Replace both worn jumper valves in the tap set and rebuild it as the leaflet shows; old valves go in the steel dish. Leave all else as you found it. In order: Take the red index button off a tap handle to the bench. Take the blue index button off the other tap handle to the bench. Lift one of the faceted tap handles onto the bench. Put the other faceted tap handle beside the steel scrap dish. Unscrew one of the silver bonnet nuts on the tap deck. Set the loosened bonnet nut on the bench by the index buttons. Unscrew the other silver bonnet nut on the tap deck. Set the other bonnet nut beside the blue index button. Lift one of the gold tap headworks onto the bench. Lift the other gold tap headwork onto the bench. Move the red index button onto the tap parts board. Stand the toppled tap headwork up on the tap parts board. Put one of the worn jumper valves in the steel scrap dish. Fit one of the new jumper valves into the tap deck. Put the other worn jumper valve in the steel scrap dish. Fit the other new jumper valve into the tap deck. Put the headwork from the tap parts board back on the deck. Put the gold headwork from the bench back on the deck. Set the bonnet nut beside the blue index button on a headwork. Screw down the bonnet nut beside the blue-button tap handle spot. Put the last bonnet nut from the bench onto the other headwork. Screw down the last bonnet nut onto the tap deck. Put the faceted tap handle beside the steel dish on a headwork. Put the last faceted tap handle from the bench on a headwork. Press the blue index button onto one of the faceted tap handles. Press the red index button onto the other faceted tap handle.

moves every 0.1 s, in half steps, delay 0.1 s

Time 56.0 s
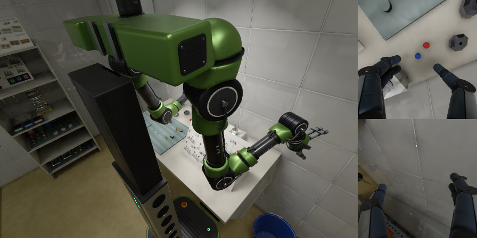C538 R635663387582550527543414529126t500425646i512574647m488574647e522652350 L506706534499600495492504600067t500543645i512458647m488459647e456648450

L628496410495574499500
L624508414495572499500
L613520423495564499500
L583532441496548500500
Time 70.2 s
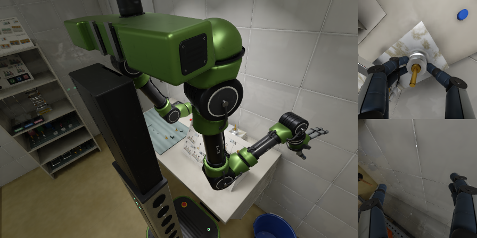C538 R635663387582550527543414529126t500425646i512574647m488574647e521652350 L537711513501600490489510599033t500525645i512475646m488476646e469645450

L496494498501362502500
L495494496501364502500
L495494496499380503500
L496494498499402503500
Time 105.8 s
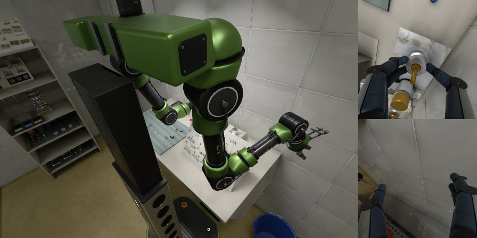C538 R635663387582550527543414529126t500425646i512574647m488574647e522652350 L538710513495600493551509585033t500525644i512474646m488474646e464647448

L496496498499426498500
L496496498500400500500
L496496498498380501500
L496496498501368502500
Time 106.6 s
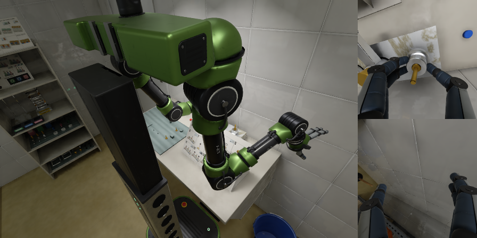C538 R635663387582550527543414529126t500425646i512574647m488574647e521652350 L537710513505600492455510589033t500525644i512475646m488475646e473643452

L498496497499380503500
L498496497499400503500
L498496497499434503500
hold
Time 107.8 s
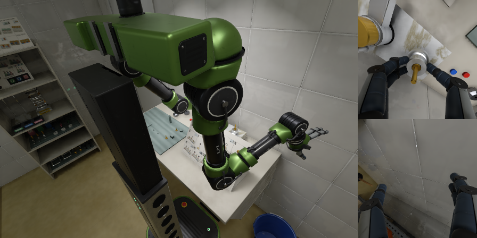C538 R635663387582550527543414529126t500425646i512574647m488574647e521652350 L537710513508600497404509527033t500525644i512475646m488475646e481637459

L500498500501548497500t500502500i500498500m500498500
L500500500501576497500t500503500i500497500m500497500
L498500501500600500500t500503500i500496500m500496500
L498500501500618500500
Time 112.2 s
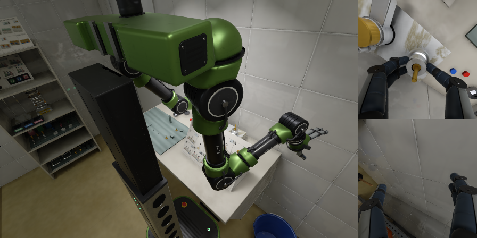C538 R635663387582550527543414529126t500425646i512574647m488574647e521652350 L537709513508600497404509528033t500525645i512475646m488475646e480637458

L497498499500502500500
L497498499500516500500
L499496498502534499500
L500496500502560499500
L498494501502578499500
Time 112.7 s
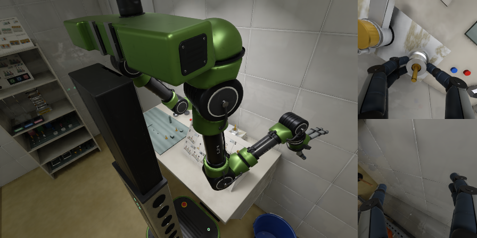C538 R635663387582550527543414529126t500425646i512574647m488574647e521652350 L537709513508600496406509533033t500525645i512475646m488475646e480637458

L498494501500580500500
L498492501500570500500
L498482501502548499500
L497470499
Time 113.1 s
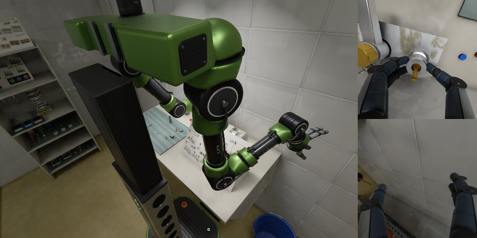C538 R635663387582550527543414529126t500425646i512574647m488574647e521652350 L537708513506600493426509567033t500525645i512475646m488475646e477640454

L497450499
L497432499
L496418500
L488418503
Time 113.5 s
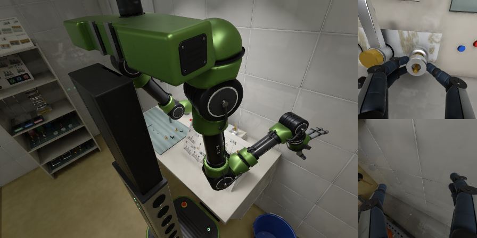C538 R635663387582550527543414529126t500425646i512574647m488574647e522652350 L537702513506600494435509575033t500525645i512475646m488475646e475642453

L462444511
L434480523498502501500
L409522531
L396550537
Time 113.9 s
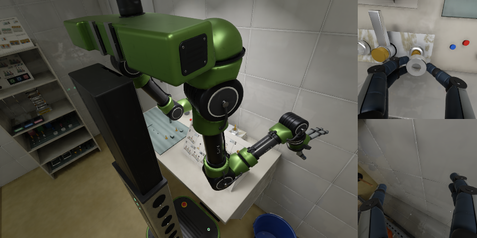C538 R635663387582550527543414529126t500425646i512574647m488574647e522652350 L533693514506600494435509575033t500525645i512475646m488475646e472643453

L390570538500502500500
L390580538
L394586538
L399592534
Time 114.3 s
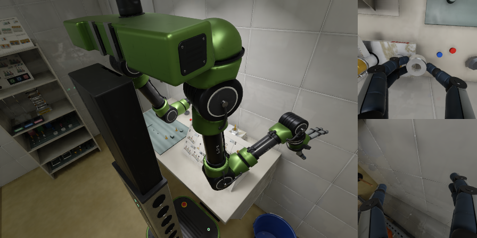C538 R635663387582550527543414529126t500425646i512574647m488574647e522652350 L517702520506600493436510576033t500525645i512475646m488475646e463646451

L405600531
L412604529
L428604524
L447594517503498501500
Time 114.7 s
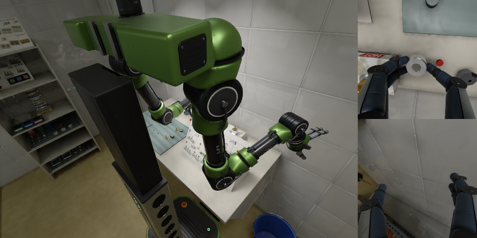C538 R635663387582550527543414529126t500425646i512574647m488574647e522652350 L502717526506600492436510576033t500525645i512475646m488475646e457648450

L467574508
L483550503
hold
hold
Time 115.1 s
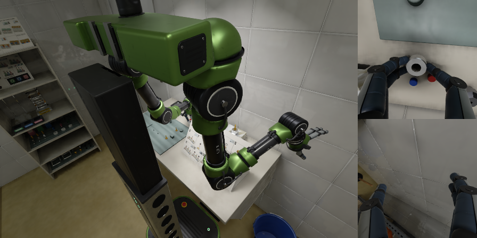C538 R635663387582550527543414529126t500425646i512574647m488574647e522652350 L496730528506600493435509576033t500525645i512475646m488475646e456648451

L499502498
hold
hold
hold
hold
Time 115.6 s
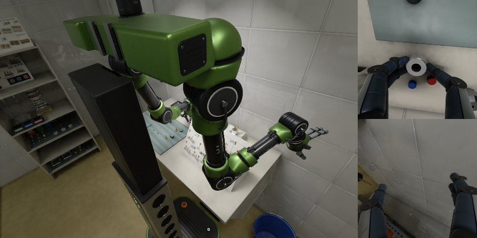C538 R635663387582550527543414529126t500425646i512574647m488574647e522652350 L495732528505600494435508576033t500525645i512475646m488475646e456648451

hold
hold
L499500498
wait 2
Lt500492498i500506499m500506499
L500498500t500500501i500501500m500501500
Lt500502500i500498500m500499500
L499494498t500503500i500497500m500497500
L499480498t500504500i500496500m500496500
L502456496499502498500t500508500i500492500m500492500
L513422490499510498500t500508500
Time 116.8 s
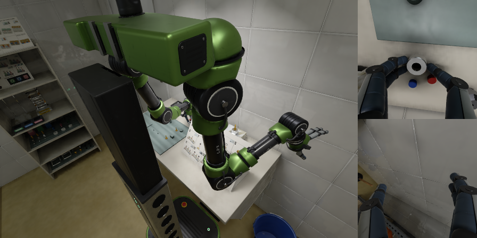C538 R635663387582550527543414529126t500425646i512574647m488574647e522652350 L496730528505600494435508576040t500529645i512471647m488471646e456648451

L527394479500518500500t500506500
L548382464500532500500
L566380451500544500500
L582390439500554500500
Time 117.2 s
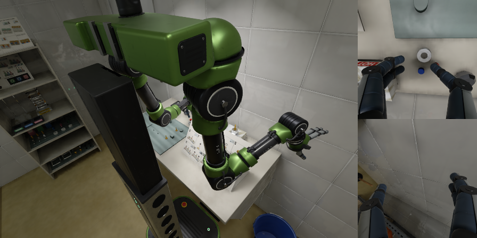C538 R635662387582550527543414529126t500425646i512574647m488574647e522652350 L500715525505600493444509582053t500536645i512466647m488466646e454649447

L593400430500562500500
L602414425498566501500
L609424421497570499500
L614434418499574498500
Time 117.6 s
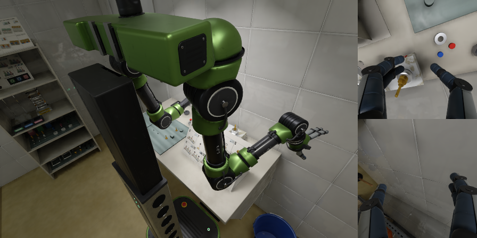C538 R635663387582550527543414529126t500425646i512574647m488574647e522652350 L515700515502600492473508596053t500536645i512465647m488466646e455650443

L617444416499576498500
L621454414499576498500
L622464411499576498500
L625474409499576498500
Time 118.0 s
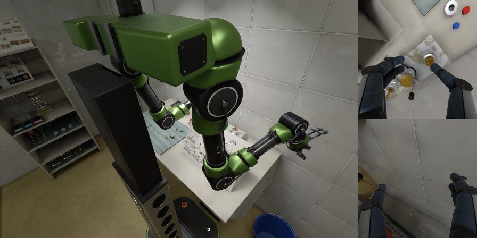C538 R635663387582550527543414529126t500425646i512574647m488574647e522652350 L533692502499600491513509599053t500536645i512465647m488466646e460649442

L625484409499576498500
L625498409499574498500
L623514410499572498500
L619536415499568498500
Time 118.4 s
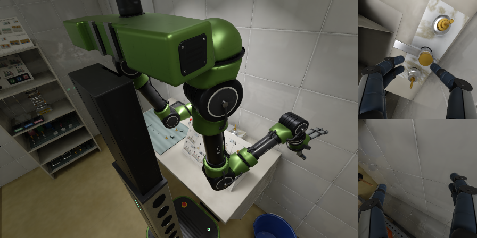C538 R635663387582550527543414529126t500425646i512574647m488574647e522652350 L553690488495600492551509586053t500536645i512465647m488466646e468647442

L609558421499562498500
L588582436499550498500
L564598450501536497500
L536594471
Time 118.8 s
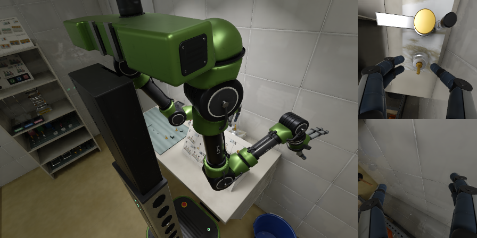C538 R635663387582550527543414529126t500425646i512574647m488574647e522652350 L570699477492600494575510565053t500536645i512465647m488465646e478643441

L517576485500510496500
L502548496
L497526499499502498500
L496510500
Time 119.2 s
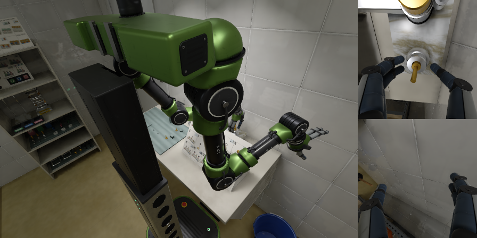C538 R635663387582550527543414529126t500425646i512574647m488574647e522652350 L573710474493600494580509560053t500536645i512465647m488465646e481642441

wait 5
L496498500
hold
L497498502
hold
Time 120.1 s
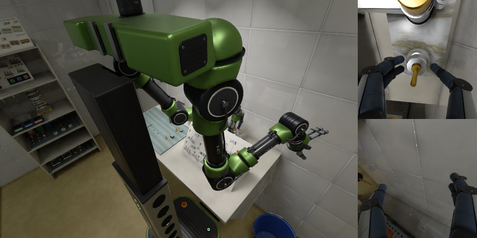C538 R635663387582550527543414529126t500425646i512574647m488574647e522652350 L573711474493600494580509560053t500536645i512465647m488465646e481642441

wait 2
L497498499t500496500i500504500m500504500
Lt500495500i500505500m500505500
Lt500495500i500505500
Lt500495500i500505500m500505500
Lt500495500i500505500m500505500
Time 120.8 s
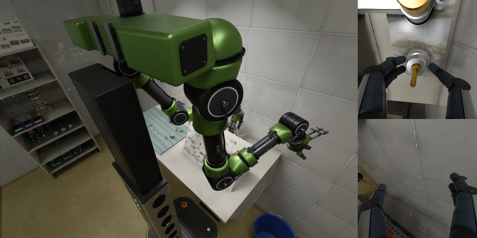C538 R635663387582550527543414529126t500425646i512574647m488574647e522652350 L573711474493600494580509560046t500532646i512469647m488469646e481642441

Lt500495500i500505500m500505500
Lt500495500i500505500m500505500
Lt500499500i500501500m500500501
Lt500494498i500505499m500504499
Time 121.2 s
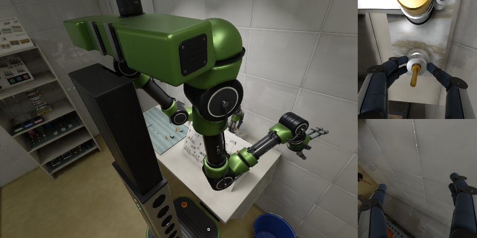C538 R635663387582550527543414529126t500425646i512574647m488574647e522652350 L573711474493600494580509560036t500527645i512474647m488474647e481642441

Lt500488496i500509497m500509497
L497498499500496500500t500483494i500513496m500513496
L498498501500476500500
L496496500500452500500i500513496m500512497
L496496500500416500500
L494496501500388500500
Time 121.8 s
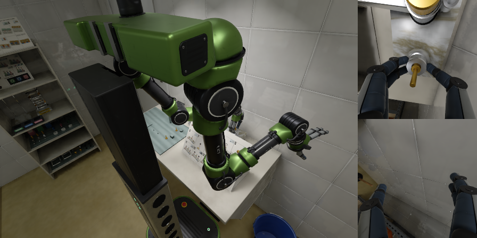C538 R635663387582550527543414529126t500425646i512574647m488574647e522652350 L573711474494600493570509570033t500525645i512474646m488475646e481641441

L494496501500366500500
L494496501503356501500
L493496500503350501500
L495496499501348502500
